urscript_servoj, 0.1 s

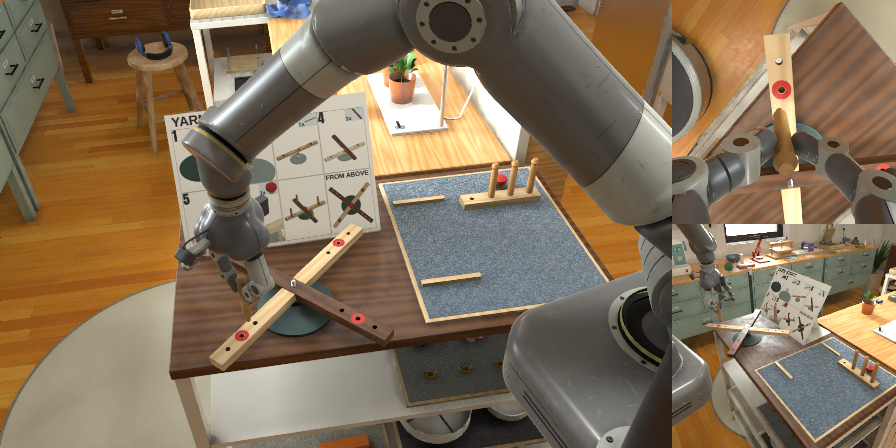R joints -55 40 -13 95 -3 50 1, 483 429 174, 6 3 -100, 90 42 7, 9, tips 0 -18 176, 30 106 171, 0 15 178, -30 96 176. Torso joints 855. Base. Camera -243 525 885, 73 -26 -64, -37 -93 -4
servoj([-0.9670, 0.6969, -0.2205, 1.6556, -0.0583, 0.8703, 0.0116])
rq_move(240)
set_thumb([0.000, -0.018, 0.176])
set_index([0.030, 0.106, 0.171])
set_middle([0.000, 0.015, 0.178])
set_ring([-0.030, 0.096, 0.176])
set_torso([0.855])
set_base([0.000, 0.000, 0.0000])

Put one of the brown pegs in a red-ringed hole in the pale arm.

servoj([-0.9771, 0.7290, -0.2120, 1.6324, -0.0483, 0.8542, 0.0310])
rq_move(255)
set_thumb([0.000, -0.007, 0.171])
set_index([0.030, 0.108, 0.171])
set_middle([0.000, -0.003, 0.171])
set_ring([-0.030, 0.095, 0.176])
set_base([0.000, 0.000, 0.0003])
